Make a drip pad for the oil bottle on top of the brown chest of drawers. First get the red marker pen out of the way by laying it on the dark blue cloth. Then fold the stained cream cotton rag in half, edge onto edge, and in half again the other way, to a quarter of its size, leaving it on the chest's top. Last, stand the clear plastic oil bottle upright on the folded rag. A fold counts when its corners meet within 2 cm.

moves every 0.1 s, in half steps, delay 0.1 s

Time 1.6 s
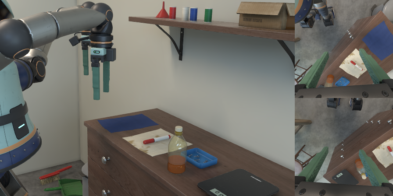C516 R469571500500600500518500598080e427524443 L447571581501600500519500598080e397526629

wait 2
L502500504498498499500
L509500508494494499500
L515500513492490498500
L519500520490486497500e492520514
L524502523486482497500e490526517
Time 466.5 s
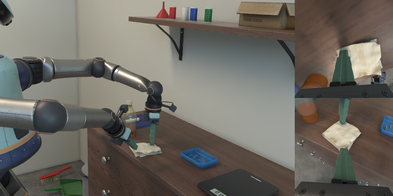C516 R494635547540569560583500444000e443572449 L511645577500600500511500401000e451572613

R500502500
hold
R500500500501500503514
R502500497506502510500
R506498494513504517500
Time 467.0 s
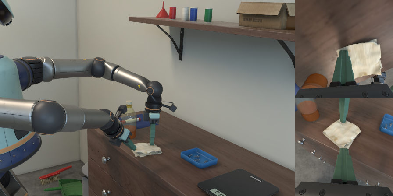C516 R493635547540569560583500445002e443572448 L511645577500600500511500401000e451572613

R505500491517506523500
R505498491519508527500
R506500490519510527500
R504500489519508527500
R504500489519508527500
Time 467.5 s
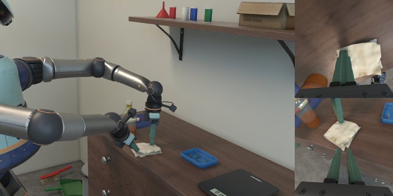C516 R495635544529567568577526441014e441578444 L511645577500600500511500401000e451572613

R506498490519508527500
R505500491519508527500
R505502491519510527500
R507504495519510527500
R507506499521508528500
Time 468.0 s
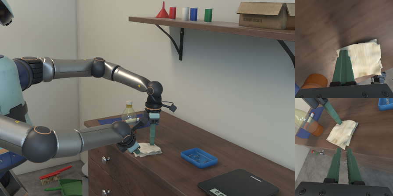C516 R496634541519559578561555444014e439588441 L511645577500600500511500401000e451572613

R508508502522508526500
R509510500520508525500
R509510500519508527500
R508508502519508527500
R508508502519510527500
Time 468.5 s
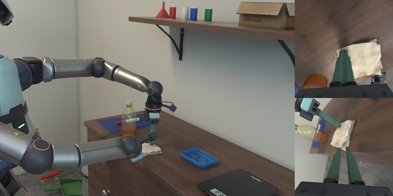C516 R498637541510546588537581454014e436599446 L511645577500600500511500401000e451572613

R509508500517508526500
R509506500514506520500
R506506501512506516500
R503504499507504508500
hold
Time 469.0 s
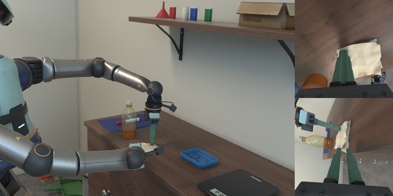C516 R500638541508535593518592464014e435602450 L511645577500600500511500401000e451572613

hold
hold
L500496500
R502500501 L500488500
L500476500
L500468500
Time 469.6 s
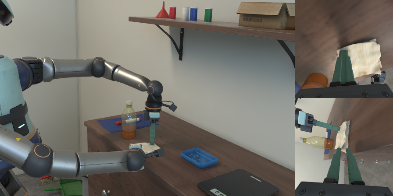C516 R500639541508534593517592465014e435603450 L511644577500600500511500401000e450572613

L500478500
hold
L500500500
hold
hold
Re507486495
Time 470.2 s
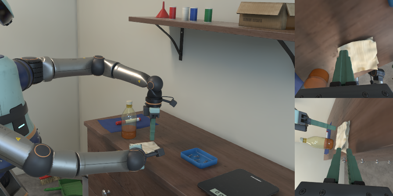C516 R500638541508534594517592465014e435603450 L511640577500600500511500401000e450570614

Re513472493
Re513470493
Re512472495
Re513472498
Re511470501
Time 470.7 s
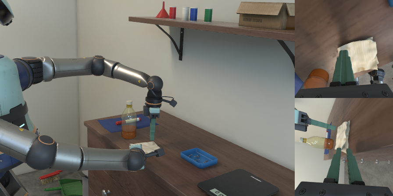C516 R500638541508534594517592465014e437597449 L511640577500600500511500401000e450570614

Re511470504
Re510472506
R500502500e510472510
R500500500e509472512
Re507474511
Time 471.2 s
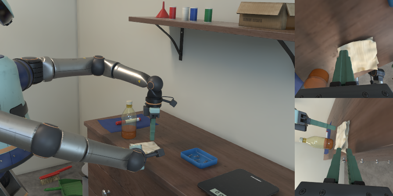C516 R500638541508534594517592465014e441587451 L511640577500600500511500401000e450570614

Re507474513
R498500499e507476516
Re506476517
Re504474521
Re503476523
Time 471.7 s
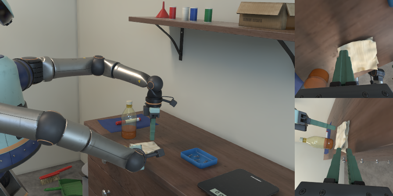C516 R500638541508534594518592465014e442580456 L511640577500600500511500401000e450570614

R502498501497502498486 L501500498500498500540
R501494503491504492500 L500496496500498500540
R498490503484508484500 L502494492500498500540
R497488505481510478500e502452469 L501494489500496500540
R497486505479510477500e500462468 L501494489503496499537
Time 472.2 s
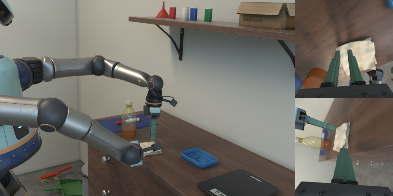C516 R500637542516541590523587456000e443573455 L512639576500600500513500401023e451570613

R497486505479510477500e498464478 L501492489503496499500e503494495
R496488507479510477500e499472486 L503494490500496500500e505498496
R499492511479510477500e498480495 L502496492499496502500e501502494
R500494512479510477500e499484502 L502496492500496500500
R499498513478510478500e502500505 L501500494
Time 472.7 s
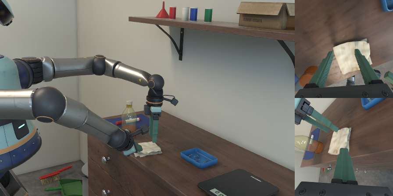C516 R499634544535552578536569438000e443564449 L512637573500600500517500401056e452569612

R501500514478508478500e502510508 L501502494500498500500
R503500515477510476500e502514513 L501502494500496500500
R501500514477510476500e503512520 L502500492500496500500
R501500514479510477500e501506526 L501500494
R504498514480510475500 L501500494500498500500
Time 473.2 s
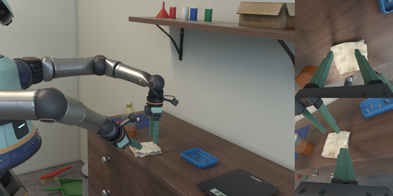C516 R499634548553557562543545422000e443565452 L513637571500600500520500402056e453569610

R502500517480510475500 L501500494500496500500
R503500515479510477500 L503500495
R501504514479510477500e498512545 L503502495500498500500
R499508513479510477500e497520546 L501504494500498500500
R498512515479510477500e493532544 L501506494500498500500
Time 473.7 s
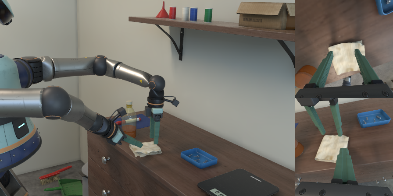C516 R500635553573553544542516411000e442568466 L513638570500600500522500403056e454569609

R499512513481510478500e492538539 L500506496500498500500
R499510511485508482500e492534535 L500504496500498500500
R499506506490506490500e493518524
R499502502496502495500
R500500500
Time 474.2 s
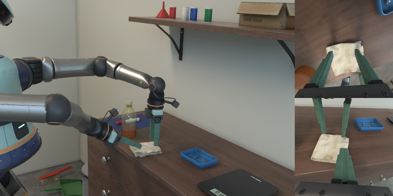C516 R499637555582547533537500407000e441575473 L513639569500600500524500403056e454570608

hold
hold
L501504498500486500507
L501506498500474500500
L501512498500470500500
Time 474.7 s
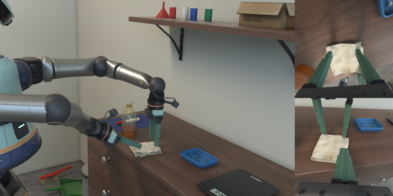C516 R499637555582547533537500407000e441575473 L513639569500600500530500405063e454570608

L502514501500472500500
L500518500500482500500
L500518500
R500504500e500512500 L500516500
R500510500e499522497 L500514500
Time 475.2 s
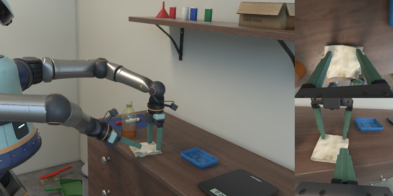C516 R499637555582547533537500407000e441575473 L514643569500600500546500411063e454572608

R498514499e498524495 L500512500
R497516498e498524495 L500510500
R494516494e499522490 L499510502
R493514492e499524486
R493512492e499520486
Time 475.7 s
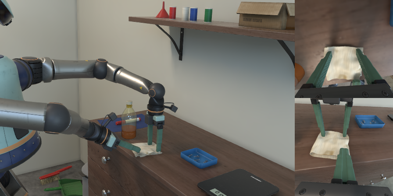C516 R498641554582547533537500407000e440582470 L514645569501600500545500411063e454572608

R493512492e499516486
R495508493e499516486
R497508494e498516487
R498508499e497518494
R499506502e496518495
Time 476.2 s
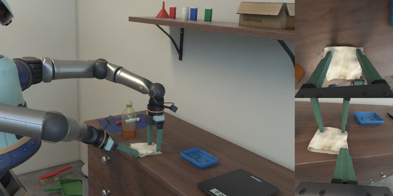C516 R497643552582547533537500407000e440587467 L514645569501600500545500411063e454573608

R500506500
hold
hold
R503506499
R503508499
R504508498
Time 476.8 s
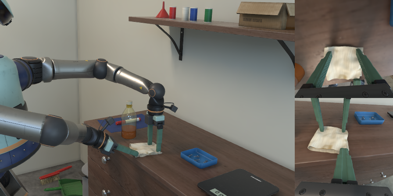C516 R497644552582546533537500407000e439589467 L514645569501600500545500411063e454572608

R506508497
R509508496
R510508494
R510508494
R510508494
